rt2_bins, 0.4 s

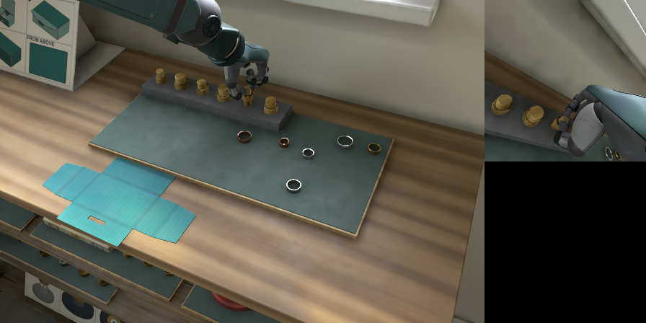R 718 -77 55, 0 0 -100, 99 -14 0, 3, tips 18 34 106, 19 57 108, 6 45 64. Camera 170 -525 584, 53 46 -71, 62 -79 -5

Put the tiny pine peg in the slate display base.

0 128 128 127 128 128 128 255 128 128 128 128 128 128 128 128 128
